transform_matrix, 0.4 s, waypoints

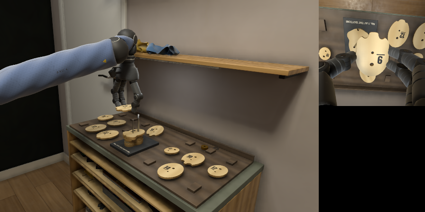R 892 -383 175, 2 0 -100, 23 97 1, 63, tips 0 -43 176, 15 42 178, -15 42 178. Base. Camera 178 -941 441, 83 48 -28, 50 -86 4
matrix: -0.972 0.232 0.018 0.892 0.233 0.973 0.003 -0.383 -0.017 0.007 -1.000 0.175; gripper: 0.063; thumb: 0.000 -0.043 0.176; index: 0.015 0.042 0.178; middle: -0.015 0.042 0.178
base: 0.000 0.000 0.000

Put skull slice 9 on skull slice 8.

matrix: -0.968 0.249 0.017 0.886 0.250 0.968 0.004 -0.426 -0.016 0.008 -1.000 0.169; gripper: 0.048; thumb: 0.000 -0.028 0.173; index: 0.015 0.030 0.176; middle: -0.015 0.031 0.176
